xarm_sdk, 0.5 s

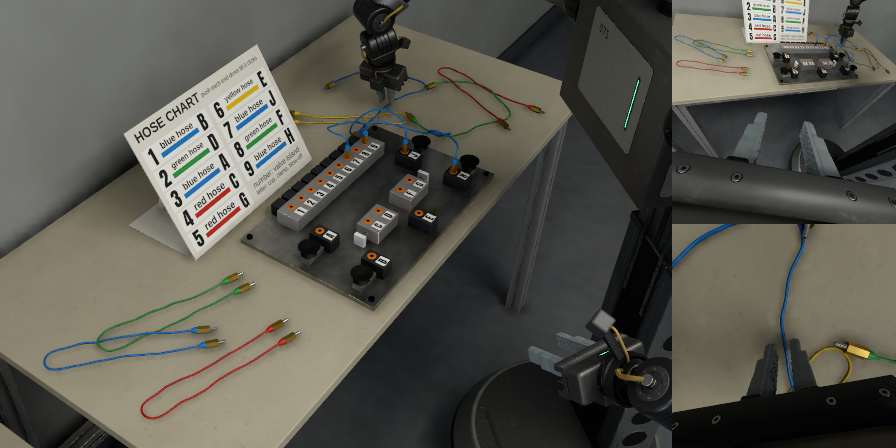R 352 -655 26, -20 -23 -95, -76 65 0, 16. L 385 435 329, 30 -81 -50, -94 -34 0, 40. Base. Camera 825 1119 1232, -14 -73 -67, -98 18 1
right.set_servo_cartesian([352.0, -654.6, 26.4, -180.0, -17.5, -130.7])
right.set_gripper_position(124)
left.set_servo_cartesian([385.1, 435.3, 329.3, -179.7, -60.0, -70.4])
left.set_gripper_position(313)
base.move(0.0, 0.0, 0.0)

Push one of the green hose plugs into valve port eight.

right.set_servo_cartesian([352.5, -654.2, 22.1, -180.0, -17.4, -130.7])
left.set_servo_cartesian([385.3, 435.7, 329.1, -179.7, -60.0, -70.4])
